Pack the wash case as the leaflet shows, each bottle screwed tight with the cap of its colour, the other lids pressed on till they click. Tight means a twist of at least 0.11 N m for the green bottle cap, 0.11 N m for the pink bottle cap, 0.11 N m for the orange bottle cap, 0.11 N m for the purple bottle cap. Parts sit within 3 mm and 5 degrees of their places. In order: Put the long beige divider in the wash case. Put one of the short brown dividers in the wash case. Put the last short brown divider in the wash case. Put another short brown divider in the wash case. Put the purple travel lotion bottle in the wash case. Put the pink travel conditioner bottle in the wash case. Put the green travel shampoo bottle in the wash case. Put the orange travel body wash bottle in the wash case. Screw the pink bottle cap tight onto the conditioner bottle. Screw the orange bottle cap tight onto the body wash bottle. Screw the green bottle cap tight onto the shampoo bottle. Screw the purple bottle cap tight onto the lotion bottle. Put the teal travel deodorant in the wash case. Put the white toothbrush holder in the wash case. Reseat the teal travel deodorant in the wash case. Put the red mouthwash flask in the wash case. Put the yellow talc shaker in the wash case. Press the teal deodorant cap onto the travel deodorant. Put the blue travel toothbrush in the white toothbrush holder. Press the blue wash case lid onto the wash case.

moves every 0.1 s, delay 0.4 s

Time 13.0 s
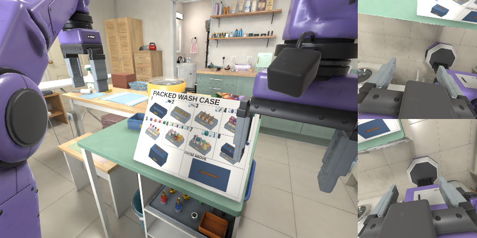C523 R536540294499600500584500446094e573521227 L444525352500600500585500447094e454515282 E532523

hold
R500499500 L500499500
R500496500e500496500 L500496500e500496500
R500492500e500492500 L500492500e500492500
R500487500e501486500 L500487500e501486500
R500482499e501482500 L500482500e500482500
R500478499e501478500 L500477500e500477500
R500474500e499475500 L500473500e498475501
R500470500e498473501 L500469500e493473499
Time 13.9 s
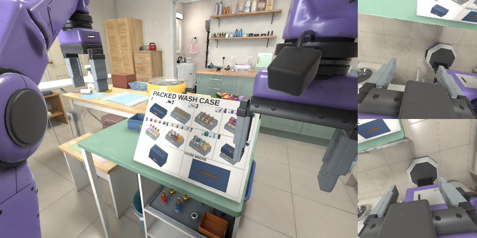C523 R536540294500600500584500446094e573521227 L444525352500600500585500447094e454515282 E532523

R500467500e499473501 L500467500e493472499
R500466500e501473501 L500466499e496472498
R500470500e501472500 L500469499e499472499
R501471500e500472500 L501469500e500472499
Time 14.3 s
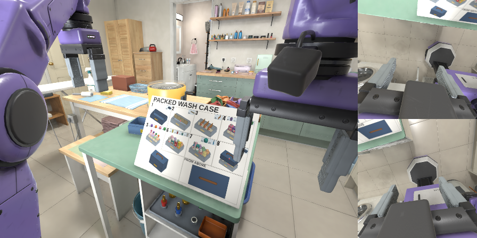C523 R536540294500600500584500446094e573521227 L444524352500600500585500447094e454515283 E532523

R500472500e500472499 L500471500e500472500
R500470500e500472500 L500469501e500472500
R500470500e500472500 L500470500e500472500
R500470500e500472500 L500469500e500472500
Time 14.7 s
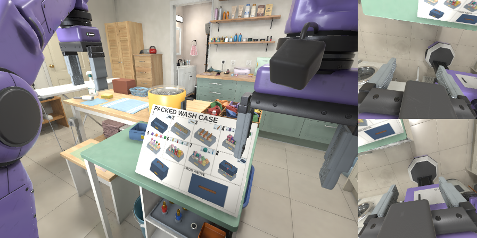C523 R537539294499600501584501445094e573521228 L444523352500600501585501447094e453515282 E532523

R500470500e500472500 L500470500e500472500
R500470500e500472500 L500470500e500472500
R500472500e500471499 L500471500e500472500
R500472500e500471499 L500471500e500472500
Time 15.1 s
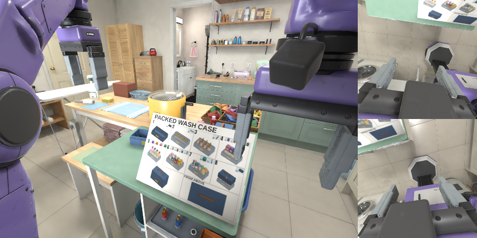C523 R537539294499600501584501445094e573521227 L444523352500600502585501447094e453515282 E532523

R500472500e500471499 L500471500e500472500
R500471500e500472499 L500470500e500472500
R500471500e500472499 L500470500e500472500
R500471500e500472499 L500470500e500472500
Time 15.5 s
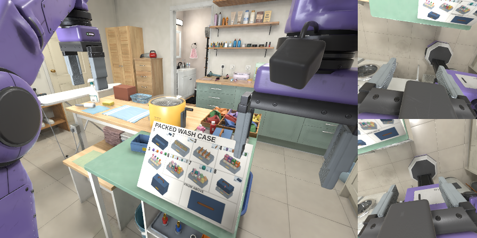C523 R536539294499600501584501445094e573521228 L444523352500600501585501447094e452515282 E532523

R500469500e500472500 L500469500e500472500
R501470500e500472500 L500470500e500472500
R501470500e500472500 L500469500e500472500
R501471500e500472499 L500470500e500472500
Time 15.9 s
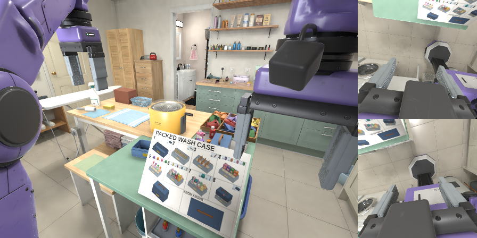C523 R536539294499600500584501446094e573521227 L444523352500600501585501447094e452515282 E532523

R500471500e500472499 L500470500e500472500
R500472500e499472499 L500471500e500472500
R500471500e500472500 L500470500e500472500
R500470500e500472500 L500470500e500472500
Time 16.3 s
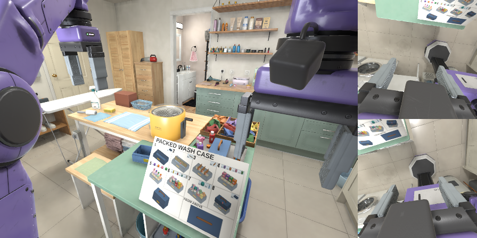C523 R537539294499600501584501445094e573521227 L444523352500600501585501447094e452515282 E532523

R500470500e500472500 L500470500e500472500
R500473500e499471499 L501472500e501472500
R500477500e500471498 L501476500e507472501
R500481500e501476498 L500481500e508477501
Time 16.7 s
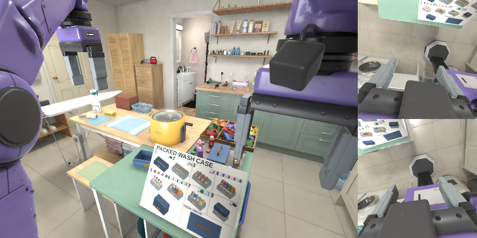C523 R537539294499600500584501446094e573521227 L444523352500600501585501447094e452515282 E532523

R501486500e501483499 L500486500e505483500
R501491500e501490500 L501491500e502490500
hold
L500498500
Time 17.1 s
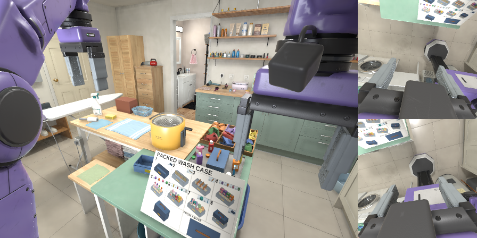C523 R536539294499600500584501446094e573521227 L444524352500600501585500447094e453515283 E532523

hold
hold
hold
E499504
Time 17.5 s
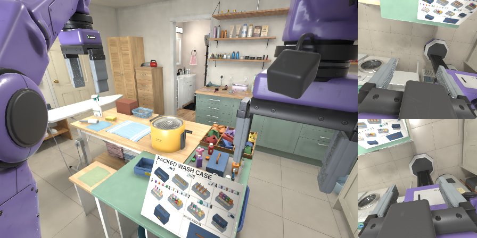C523 R537540294499600500584500446094e573521227 L444525352500600500585500447094e454515282 E532523

E496519
E493539
E491549
E492541
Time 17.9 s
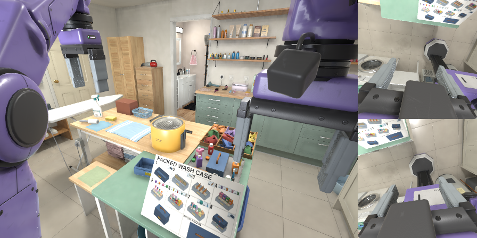C523 R537540294500600500584500446094e573521227 L444525352500600500585500447094e454515282 E532523

hold
hold
hold
hold
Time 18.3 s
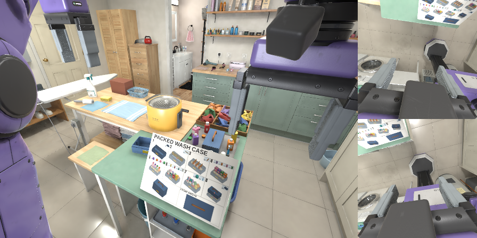C531 R535537295500600500585500448094e573518230 L441521351500600500586500449094e453512282 E531532

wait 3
B500500495
B500500485
B500500471
B500500458
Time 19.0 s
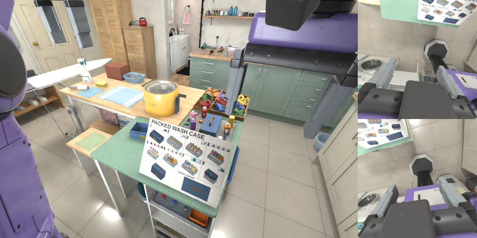C535 R534535296500600500586500449094e573516231 L439520351500600500587500450094e452510282 E530535

L503499500 B500500447
R503500499 L503499500 B500500438
B500500431
L501500500 B500500425
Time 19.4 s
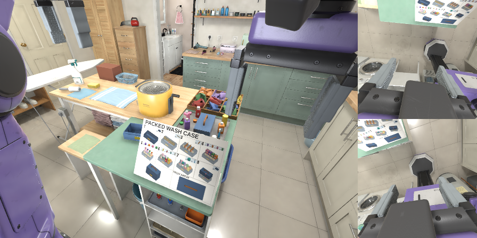C535 R534535296500600500586500449094e573516232 L439520351500600500587500450094e452510281 E530535

L501500499 B500500422
B500500422
L501499499 B500500424
R500499499 B500500427
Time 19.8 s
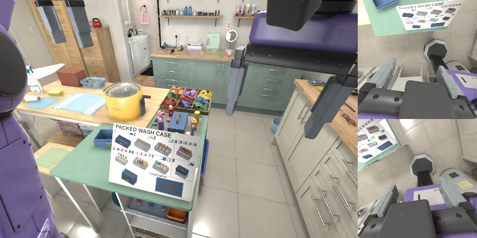C535 R534535296500600500586500449094e573516233 L439520351500600500587500450094e450510280 E530535

B500500433
B500500441
B500500451
B500500463
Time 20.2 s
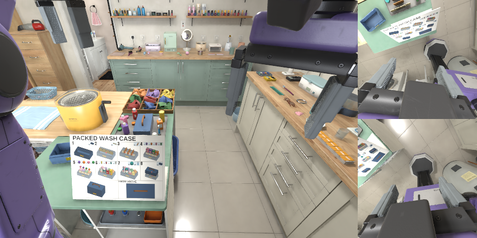C535 R534535296499600500586500449094e573516233 L440520351500600500587500450094e450510280 E530535

L498500499 B500500476
R498500500 B500500489
L497500499 B504500497
B514500501
